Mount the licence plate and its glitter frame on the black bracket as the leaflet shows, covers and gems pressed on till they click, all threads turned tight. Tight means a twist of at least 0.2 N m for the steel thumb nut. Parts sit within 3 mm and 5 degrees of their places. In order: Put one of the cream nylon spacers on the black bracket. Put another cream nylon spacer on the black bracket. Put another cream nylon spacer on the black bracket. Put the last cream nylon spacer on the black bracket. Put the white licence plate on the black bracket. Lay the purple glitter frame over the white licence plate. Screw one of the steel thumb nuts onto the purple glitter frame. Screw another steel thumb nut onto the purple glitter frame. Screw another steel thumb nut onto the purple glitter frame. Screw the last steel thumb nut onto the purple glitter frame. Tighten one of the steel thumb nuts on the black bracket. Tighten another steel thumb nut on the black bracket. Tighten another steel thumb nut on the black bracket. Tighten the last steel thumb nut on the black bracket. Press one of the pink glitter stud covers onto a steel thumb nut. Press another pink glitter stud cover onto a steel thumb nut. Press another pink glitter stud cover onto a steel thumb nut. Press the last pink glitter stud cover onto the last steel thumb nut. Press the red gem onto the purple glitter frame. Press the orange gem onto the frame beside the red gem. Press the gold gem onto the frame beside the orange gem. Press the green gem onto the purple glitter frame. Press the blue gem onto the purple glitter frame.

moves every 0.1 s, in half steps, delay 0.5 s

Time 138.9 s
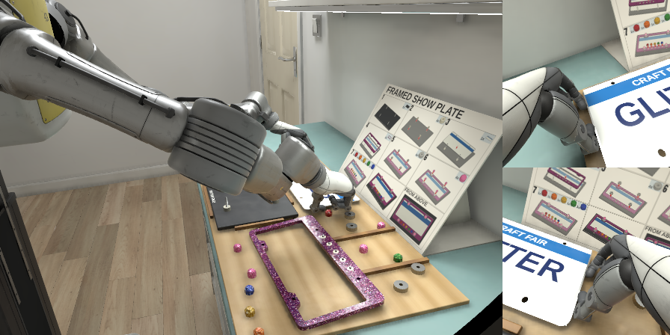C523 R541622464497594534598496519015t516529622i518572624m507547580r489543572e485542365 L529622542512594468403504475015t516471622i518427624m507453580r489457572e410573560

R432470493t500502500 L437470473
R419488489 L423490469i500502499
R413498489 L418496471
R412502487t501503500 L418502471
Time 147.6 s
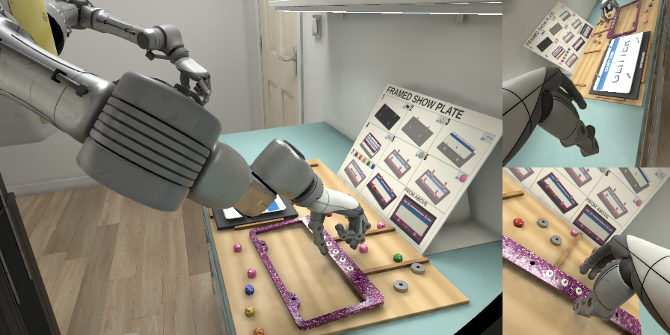C523 R536615414506600502596494527044t514521634i525581636m507581635r489543571e475528332 L451573557500600500416500554018t516473622i517425624m507453580r489457572e350497596

L496498498
hold
hold
R497508500500498500500
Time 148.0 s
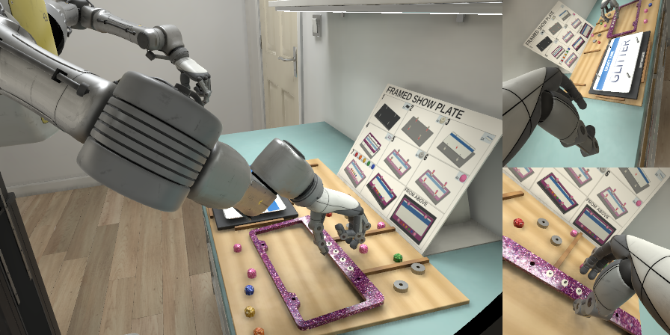C523 R536615414506600502596494527044t514521634i525581636m507581635r489543571e475528332 L451573557500600500416500554018t516473622i517425624m507453580r489457572e350497596

R497518500
R496520498500498500500
R497516497
R499508498
hold
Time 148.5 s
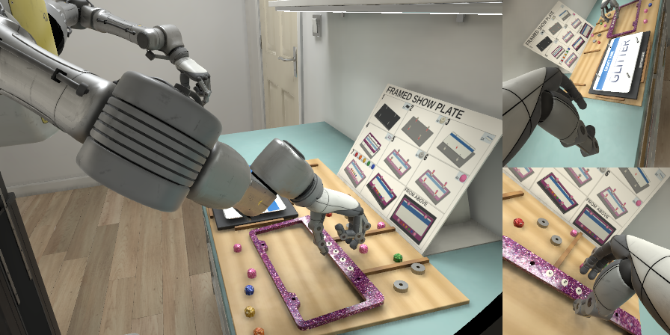C523 R535615414506600502596494527044t514521634i525581636m507581635r489543571e475528332 L451573557500600500416500554018t516473622i517425624m507453580r489457572e350497596

hold
hold
hold
hold
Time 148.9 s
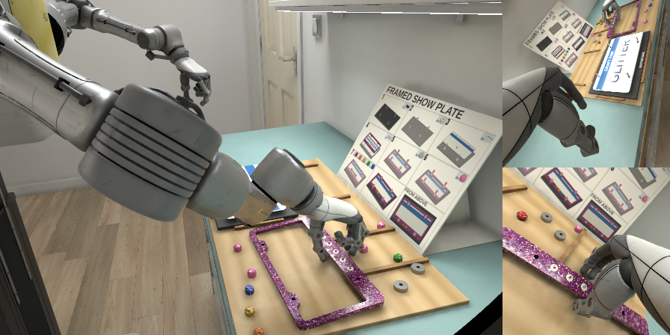C523 R535619414505600502596494529044t514521634i525581636m507581635r489543571e474531333 L451573557500600500416500554018t516473622i517425624m507453580r489457572e350497596

R499500498
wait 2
Rt500503500i500496500m500497500
Rt501504500i500494500m500495500
Ri500494500m500495500
Rt501505500i500494500m500495500
Ri500494500m500495500
Rt501505500i500494500m500495500
Rt501505500i500494500m500495500
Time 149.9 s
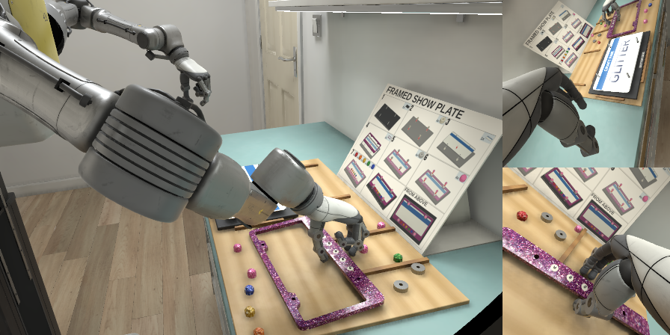C523 R535619414505600502596494529042t514521634i525578636m506579635r489543571e474531333 L451573557500600500416500554018t516473622i517425624m507453580r489457572e350497596

Rt501505500i500499500m500495500
Rt500501500m500495500
Rt501507499i499494499m500498499
Rt502519495i499488496m500493496r500501497
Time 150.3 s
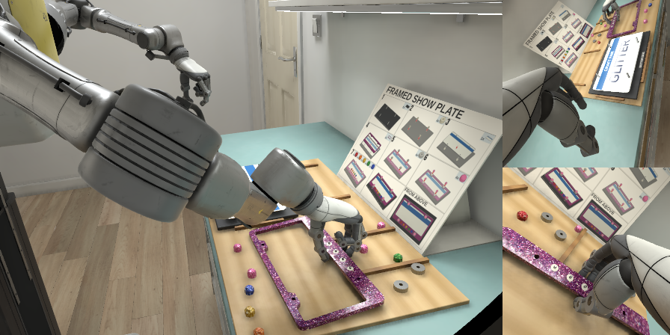C523 R535619414505600502596494529032t514524634i526571636m506572635r489543571e474531333 L451573557500600500416500554018t516473622i517425624m507453580r489457572e350497596

R499500498t503531490i498483494m500488494r500500497
Rt504534489i497483494m499487494r500500497
Rt503533489i497483494m499487494r500500497
Rt503533489r500500497
Rt503533489r500500497
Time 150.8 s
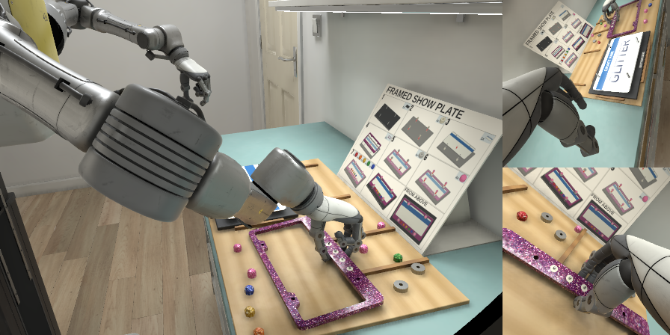C523 R535619414505600502596494529028t514525635i526569636m507568636r489543571e474531333 L451573557500600500416500554018t516473622i517425624m507453580r489457572e350497596

Rt503533489r500501497
R499488498t503533489r500501497
R499470498t503533488r500501497
R498448501500498500500t503533488
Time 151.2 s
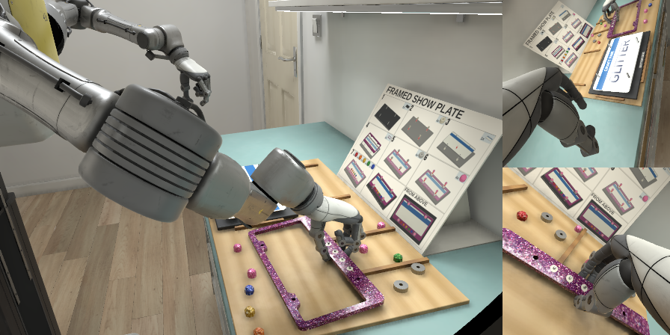C523 R535619414505600502596494529025t515527634i525567636m506567635r489543568e474531333 L451573557500600500416500554018t516473622i517425624m507453580r489457572e350497596

R494432508500494500500t503533488r500501498e510450494
R490436519500486500500t503533489e513452499
R485456532500474500500t503533489r500502499e512464505
R482474540500468503500t503533489
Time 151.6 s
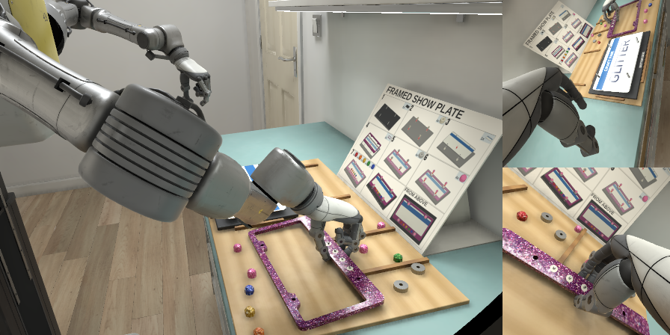C523 R535618414505600502596494529025t515527634i526567636m507567635r489544563e474531333 L451573557500600500416500554018t516473622i517425624m507453580r489457572e350497596

R480482544500464503500t503533489
R476488548500464503500t503533489
R473492548498464501500t503533489
R471494546500464500500t503533489
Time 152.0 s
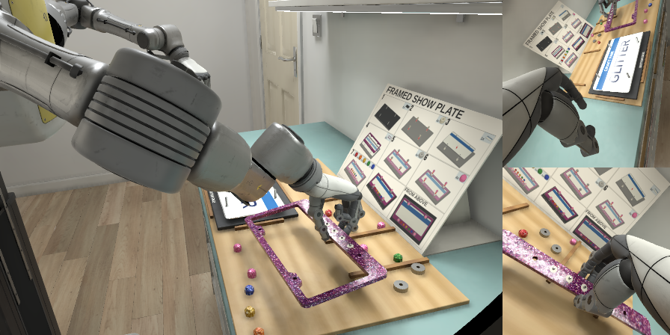C523 R535606416506600502594494534025t515527634i526567636m507567635r489545561e476522331 L451573557500600500416500554018t516473622i517425624m507453580r489457572e350497596

R471496546501464502500t503533489
R470498545500464503500t503533489m499487495
R472498543498464501500t503533489e526474539
R469498543498464501500t503533489e526468539
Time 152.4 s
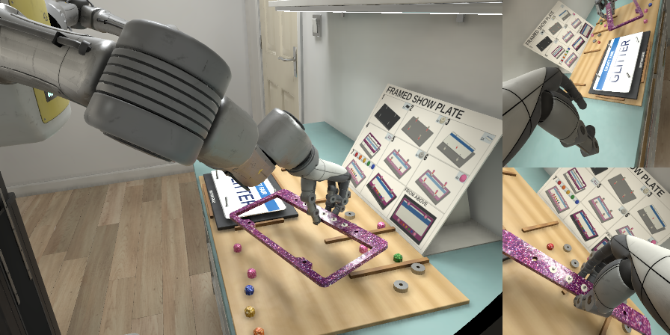C523 R530603426504600503582495557025t515527634i526567636m507567635r489547560e479518334 L451573557500600500416500554018t516473622i517425624m507453580r489457572e350497596

R467498542500464503500t503533488e524468540
R466498540500464503500t503533488e525470547
R468496539500464500500t503533488e525464550
R466498537500464500500t503533488
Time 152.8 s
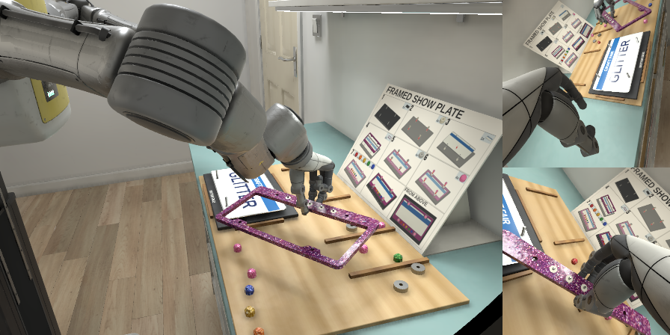C523 R524602437503600503564496577025t515527634i526567636m507567635r489547560e482515339 L451573557500600500416500554018t516473622i517425624m507453580r489457572e350497596

R465498536498466501500t503533488
R465498536498466501500t503533488
R465498533498464501500t503533488
R467496532498464501500t503532489
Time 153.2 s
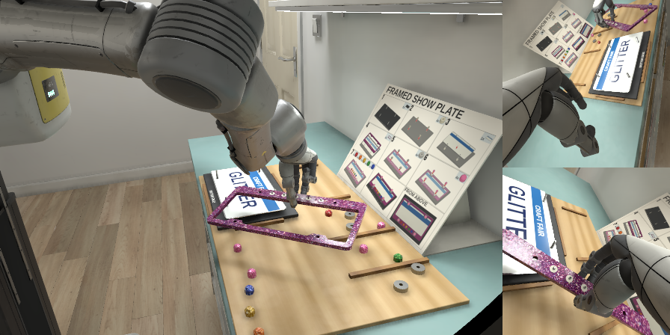C523 R518602446502600503541497591025t515527634i526567636m506568635r489547560e487509347 L451573557500600500416500554018t516473622i517425624m507453580r489457572e350497596

R465496530498464501500t503532489
R464498529497464500500t503533488
R466498528497464500500t503533488
R464498526498464501500t503533488
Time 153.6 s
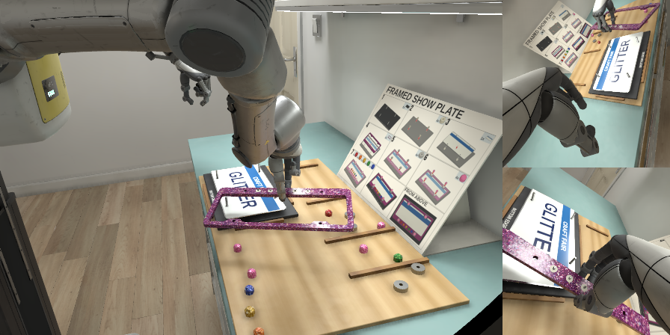C523 R510603455501600503515497599025t515527634i526567636m506568635r489547560e492502359 L451573557500600500416500554018t516473622i517425624m507453580r489457572e350497596

R466498525500464500500t503532489
R466498525499464498500t503532489
R467498523497466500500t503533488
R466498522497466500500t503533488
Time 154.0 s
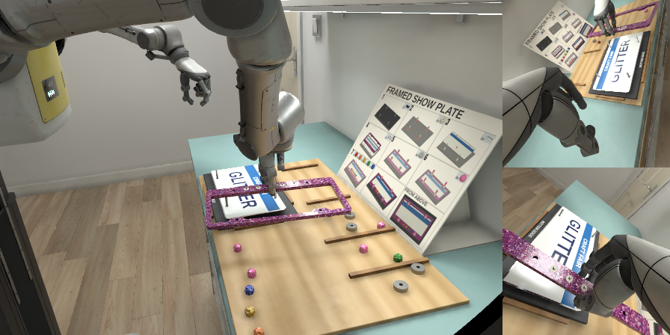C523 R503603462500600502488498599025t515527634i526567636m506568635r489547560e495492374 L451573557500600500416500554018t516473622i517425624m507453580r489457572e350497596

R466498519497464500500t503533488
R468498518499464498500t503533489
R470498518500464500500t503533489
R471498515498464501500t503533488e489504555
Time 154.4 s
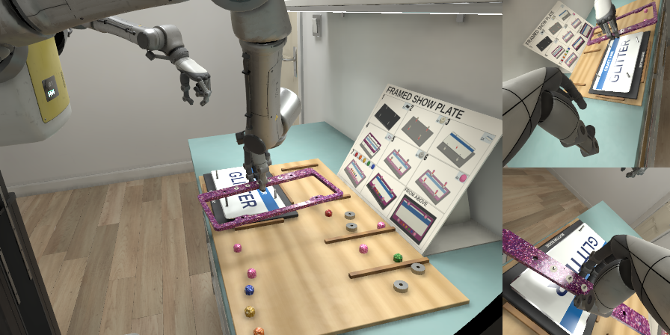C523 R496603468500600502461498592025t515527634i526567636m506568635r489547560e495486390 L451573557500600500416500554018t516473622i517425624m507453580r489457572e350497596

R471498515499464498500t503533488e491510545
R473498515499466498500t502533488e492512539
R473498515499464498500t502533488e492514539
R475498514499464498500t502533488e492516536
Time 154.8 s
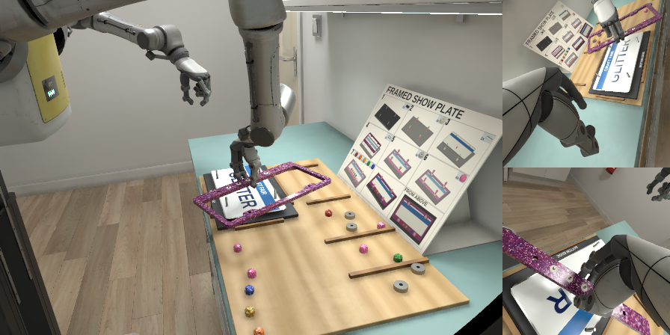C523 R489603473500600501438500578025t515527634i526567636m506568635r489547560e494483404 L451573557500600500416500554018t516473622i517425624m507453580r489457572e350497596

R475498514500464500500t502533488e492518533
R475498511500464500500t502533488e492518531
R478498511499464498500t502533488e492520531
R480498510499466498500t502533488e492522531
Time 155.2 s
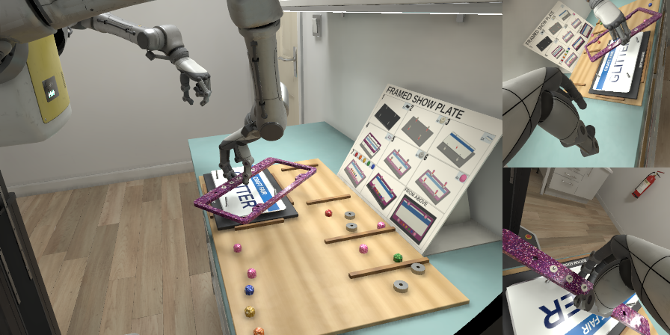C523 R483603476500600500419500559025t515527634i526567636m506568635r489547560e492484413 L451573557500600500416500554018t516473622i517425624m507453580r489457572e350497595

R482498510499466498500t502533488e492524528
R482498510499464498500t502533488e491524529
R484498512500464500500t502533488e490522528
R485498510500464500500t502533488e490524528
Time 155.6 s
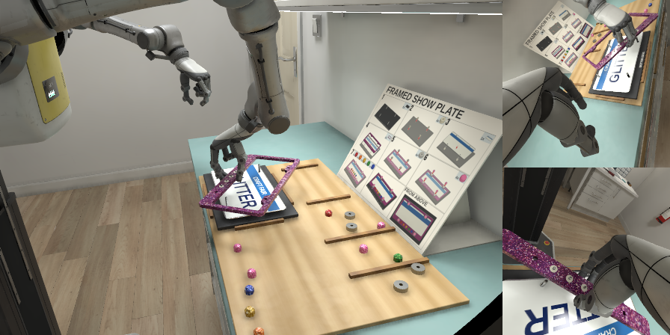C523 R478603480501600500406501535025t515527634i526567636m506568635r489547560e490487420 L451573557500600500416500554018t516473622i517425624m507453580r489457572e350497595

R487498509499464498500t502533488e490528528
R488504511500470497500t502533488e491532524
R489512515500482497500t502533488e493538517
R491514511500490500500t502533488e495534515
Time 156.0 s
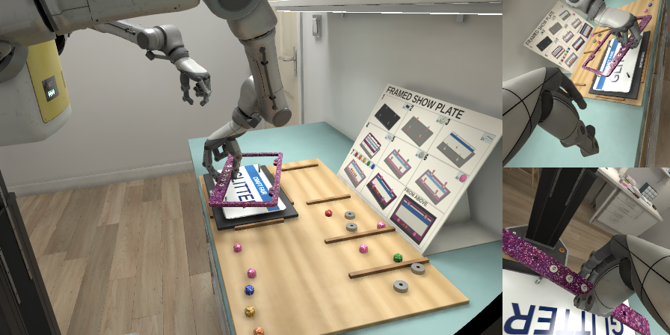C523 R474603482502600500400502508025t515527634i526567636m506568635r489547560e489491425 L451573557500600500416500554018t516473622i517425624m507453580r489457572e350497595

R495506504500496500500t502533488e497520508
Rt502533488
Rt502533488
Rt502533488
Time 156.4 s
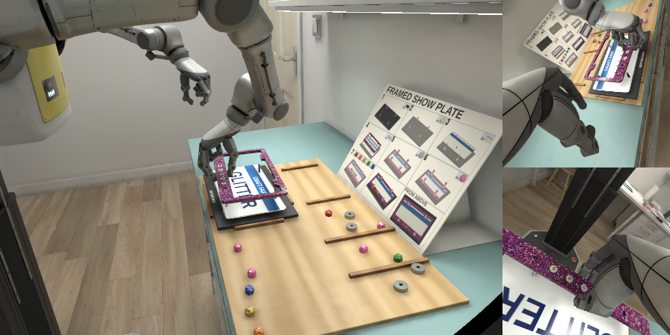C523 R472604485502600501402502482025t515527634i526567636m506568635r489547560e487496430 L451573557500600500416500554018t516473622i517425624m507453580r489457572e350497595

R497500497500502497500t502533488
R495504497t502533489
R495506497499502498500t502533488e502520499
R497506497t502533488e503526497
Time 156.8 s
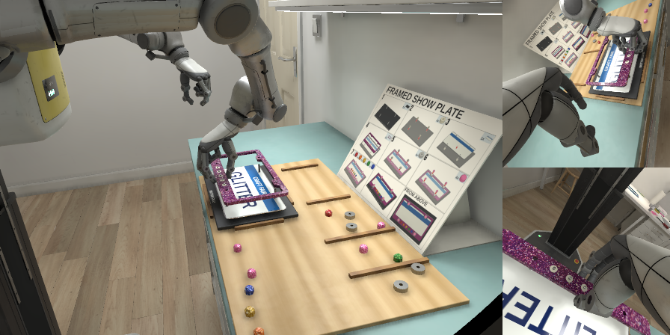C523 R471606487502600501402502478025t515527634i526567636m506568635r489547560e486501431 L451573557500600500416500554018t516473622i517425624m507453580r489457572e350497596

R499504498t502533488e502522493
R497504497t502533488e502518499
R497504497t502533489e502520499
R497504497t502533489e502522496
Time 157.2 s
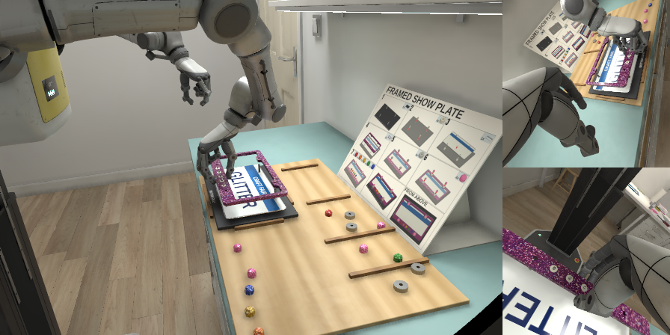C523 R471606487503600500402503479025t515527634i526567636m506568635r489547560e486501431 L451573557500600500416500554018t516473622i517425624m507453580r489457572e350497596

R499504498t502533488
R500506497t502533488
R499506496t502533488
R497506497t502533488
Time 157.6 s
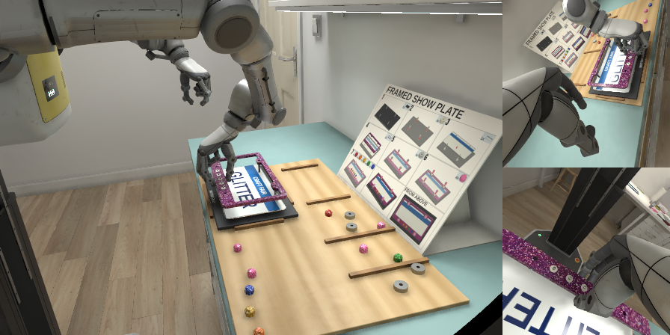C523 R470608487503600500402503479025t515527634i526567636m506568635r489547560e487505430 L451573557500600500416500554018t516473622i517425624m507453580r489457572e350497595

R499504498t502533488
Rt501533488
R497498497t501533488
Rt501533488
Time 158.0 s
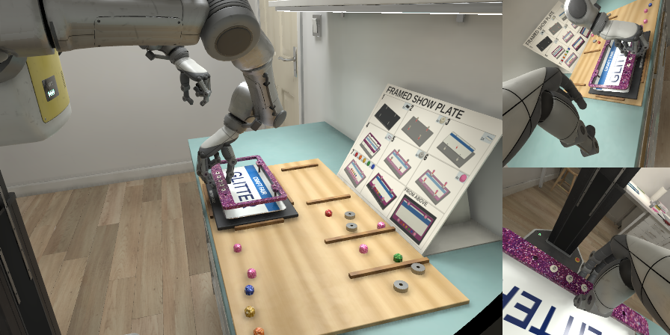C523 R470610487503600500402503479025t515527634i526567636m506568635r489547560e487508429 L451573557500600500416500554018t516473622i517425624m507453580r489457572e350497596

Rt501533488
R499500498t501533488
R499504498t501533488
R497508497t501533488
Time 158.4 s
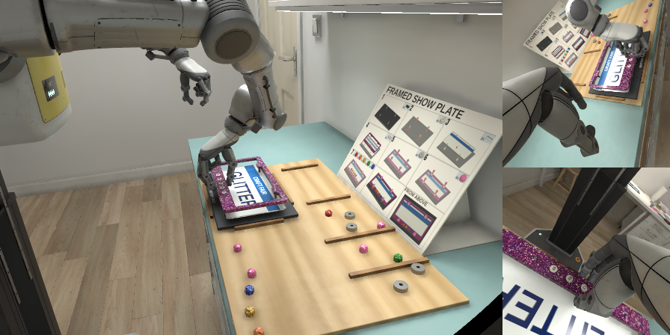C523 R470611487503600500402503479025t515527634i526567636m506568635r489547560e487509429 L451573557500600500416500554018t516473622i517425624m507453580r489457572e350497596

R497508497t501533488
R499506498t500517496i498491498m500493498
R499502498t500501500i500500501m500499500
Rt500499500i500501500m500501500
hold
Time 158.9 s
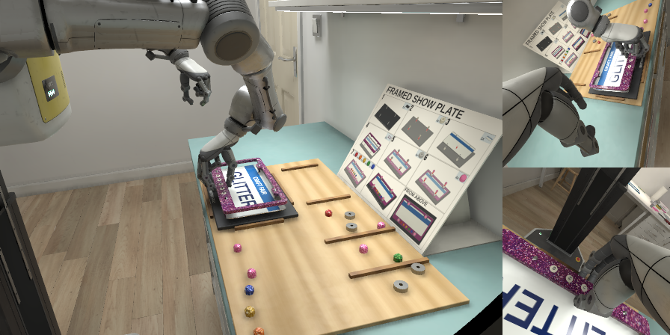C523 R470612487503600500402503479025t515527634i526567636m506568635r489547560e487509429 L451573557500600500416500554018t516473622i517425624m507453580r489457572e350497596

R499498498500500500500t500500499i500501499m500501499
hold
Rt499496500i500505500m500505500
Rt499497500i500508500m500506500r500498505
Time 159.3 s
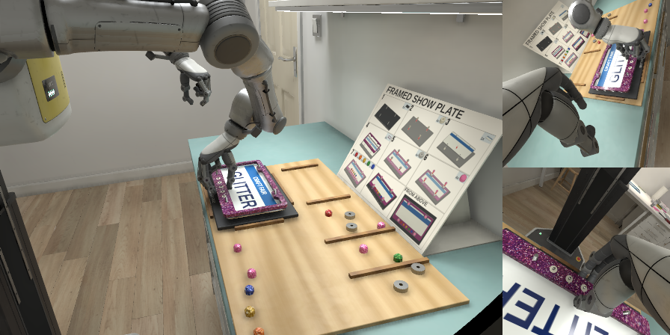C523 R470614487503600500402503479027t514525635i526568637m506568636r489547560e487511429 L451573557500600500416500554018t516473622i517425624m507453580r489457572e350497596

Rt500499500i500506499
Rt500502500m500503500r500499506
R499494496t500503500r500499506
R499486496
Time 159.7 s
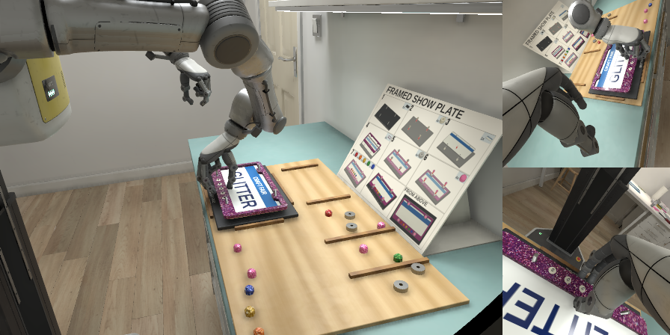C523 R470614487503600500402503479030t514524634i526570636m506570635r489547560e487511429 L451573557500600500416500554018t516473622i517425624m507453580r489457572e350497596

R499476498r500499503
R499466498t500501500i499500501r500499502
R497458497
R497456497
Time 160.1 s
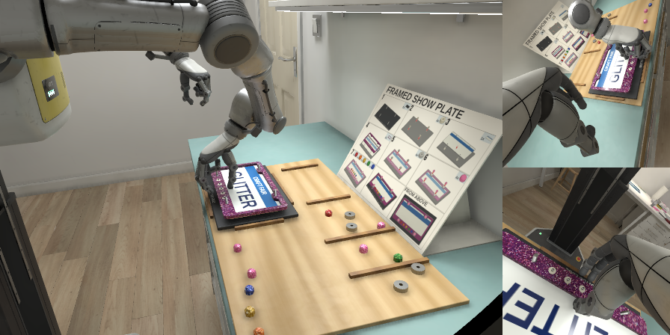C523 R470614487503600500402503479038t514523634i526577635m506576635r489545567e487511429 L451573557500600500416500554018t516473622i517425624m507453580r489457572e350497596

R499466498
R499482498
hold
hold
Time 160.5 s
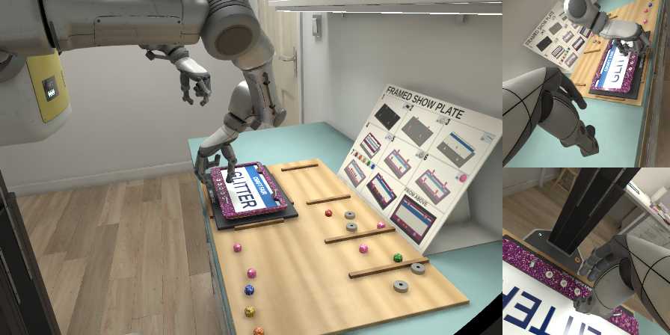C523 R470608487503600500402503479036t514525634i526577635m506577635r489543571e487507429 L451573557500600500416500554018t516473622i517425624m507453580r489457572e350497596

hold
Rt500499500i500502500m500499500
Rt499492502i499510502m500491496
Rt497480502i496523502m499474475
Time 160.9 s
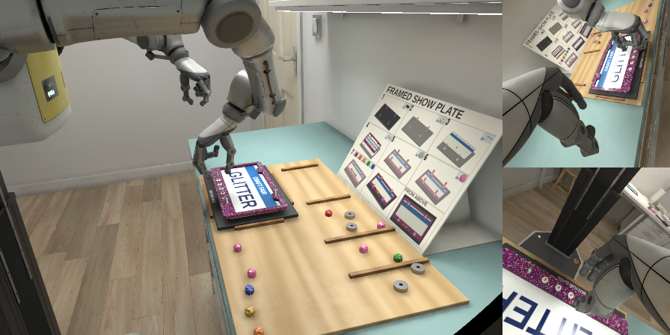C523 R470602487503600500402503479036t514525634i525577636m506577635r489543571e488502427 L451573557500600500416500554018t516473622i517425624m507453580r489457572e350497596

Rt496473500i495528499m499474459
Rt496474497i494523496m501485459
Ri495513497m501498475
Rm501498490
Rm500499493
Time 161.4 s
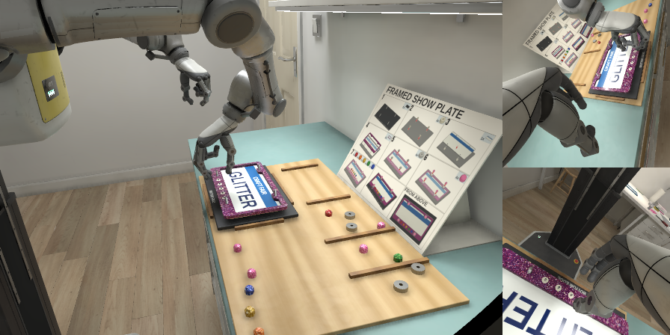C523 R470602487503600500402503479041t513520635i525584637m506570632r489543571e488502427 L451573557500600500416500554018t516473622i517425624m507453580r489457572e350497596

Ri499500500
R506494495500504500500t501505501i499497501m500500497
R519484489500510500500t501509501i499494501
R531484484500518500500t502511501i500490501
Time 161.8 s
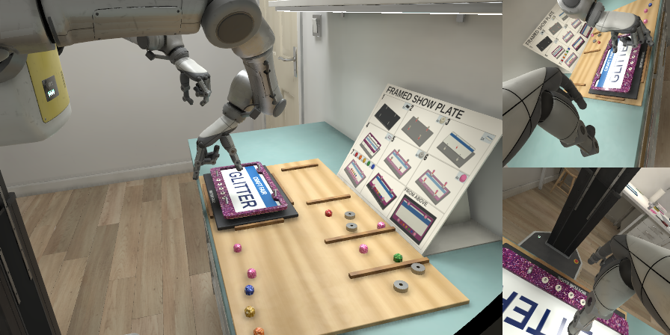C523 R470602487503600500402503479074t509491633i517613634m506549585r489543571e488502427 L451573557500600500416500554018t516473622i517425624m507453580r489457572e350497596

R534492481500528500500t501510500i500490500
R535502482501536502500t501509499i500491499
R535504482501538502500t502509496i500491496
R535504482500538500500t502509493i500490493
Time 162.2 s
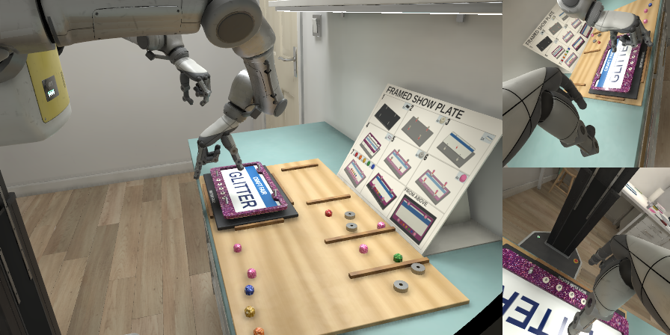C523 R471602486503600499402503482069t509493634i516609635m506547580r489543571e488502427 L451573557500600500416500554018t516473622i517425624m507453580r489457572e350497596

R535502482502536499500t502510490i500490490
R535502482502536499500t502510492i500491492
R534502481500538500500t502510495i501491495
R534504481501538502500t501507498i500496498
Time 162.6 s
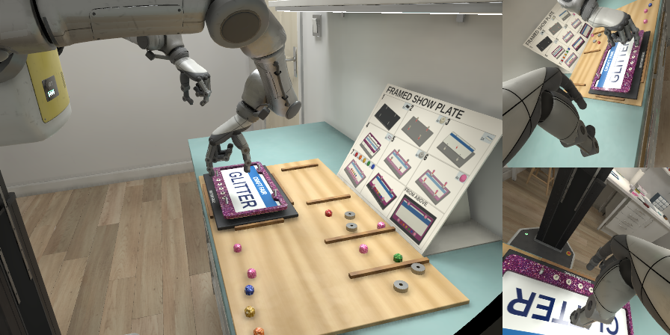C523 R479601483502600499400502504049t511507634i516595635m507547580r489543571e491501419 L451573557500600500416500554018t516473622i517425624m507453580r489457572e350497596

R535504482503536500500t501505499i501497499
R535504482502536499500t499499502i500499500
R532502482502536499500t499497503i501493499m500500499r500500499
R532502482502536499500t499494499i500499500m500500501r500501500e505500469
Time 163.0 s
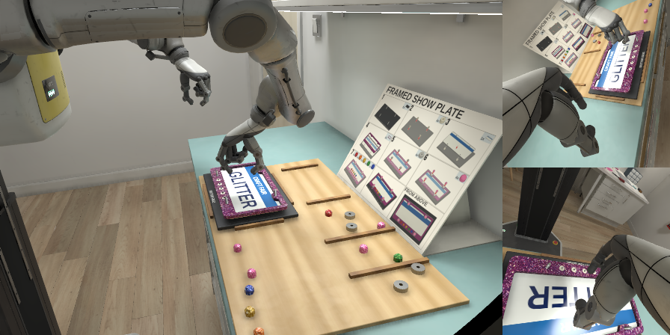C523 R487602480502600498405502531029t515520623i516582624m507547580r489543571e494502409 L451573557500600500416500554018t516473622i517425624m507453580r489457572e350497595

R535502482500538500500t500499498i500499500m500500501
R535502482500538500500t501501498i500501501
R535504482503536500500t501505500
R534504481503536500500t501507499i501494499m500500499r500499499
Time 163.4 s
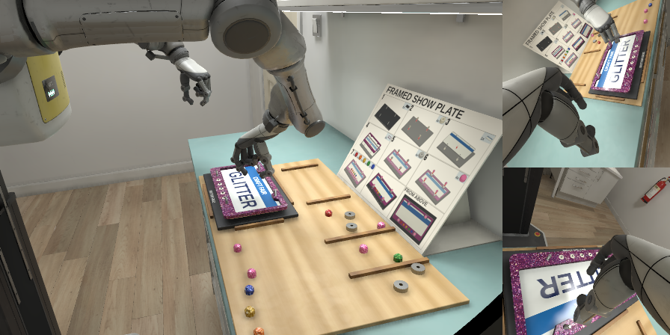C523 R495603476501600498418502557023t515524623i517577623m507547580r489543571e496503400 L451573557500600500416500554018t516473622i517425624m507453580r489457572e350497595

R534504481502538499500t501513497i502487495m500500496r500500497
R535502482502538499500t500501500i499501500m500500499r500499500
R534502484502536499500i499506502m500500501r500500501
R534502484502536499500
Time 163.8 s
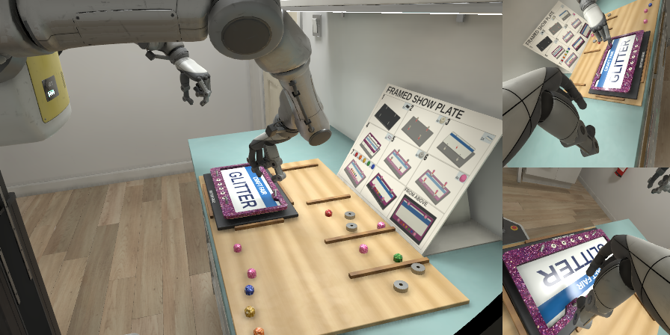C523 R503604473500600498437502577024t515522622i517576624m507547581r489544571e496503393 L451573557500600500416500554018t516473622i517425624m507453580r489457572e350497595

R534504481502538499500
R535504480502538499500
R534504481502536499500
R535502482502536499500
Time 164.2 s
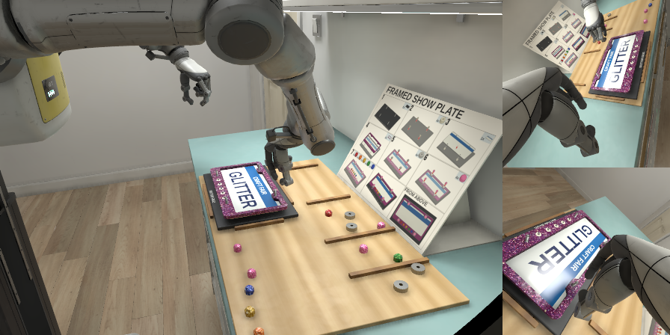C523 R511605470499600499461501592013t516530621i518570622m507547579r489543570e497504385 L451573557500600500416500554018t516473622i517425624m507453580r489457572e350497595

R534502484502536499500
R534502484500538500500
R535502482499538498500
R535502482500536497500
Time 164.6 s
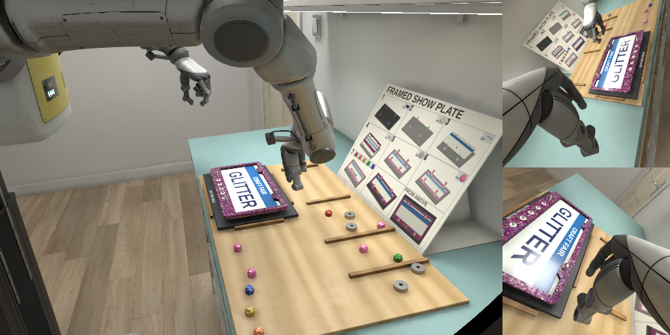C523 R519606466499600499488500599019t516526622i517575624m507547580r489544571e496504380 L451573557500600500416500554018t516473622i517425624m507453580r489457572e350497595

R534504481502536499500
R532504482502538499500
R534502484500538497500
R534502484500536497500
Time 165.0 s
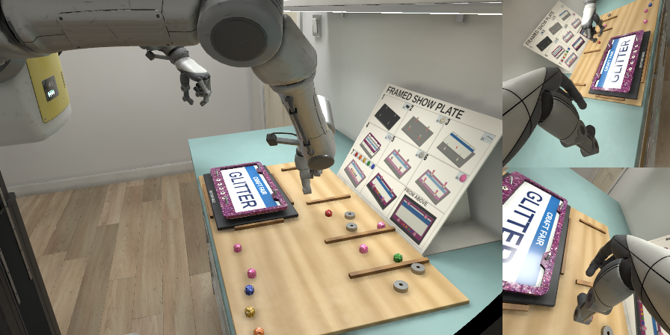C523 R527607463499600500516500599019t516526622i517575624m507547580r489544571e496503377 L451573557500600500416500554018t516473622i517425624m507453580r489457572e350497595

R534502484500536497500
R532504482499536498500
R534504484500536500500
R534506484500538497500
